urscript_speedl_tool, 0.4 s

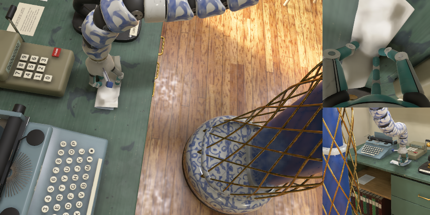R -104 869 499, 1 100 0, -100 1 9, 38, tips 0 -52 146, 14 7 146, -12 7 146. Camera 1664, 11 90 42, 99 -12 0

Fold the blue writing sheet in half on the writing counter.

speedl(in_tool([-0.062, 0.012, 0.001, 0.00, 0.02, 0.71]), a=5)
rq_move(184)
set_thumb([0.000, 0.000, 0.000])
set_index([0.000, 0.000, 0.000])
set_middle([0.000, 0.000, 0.000])
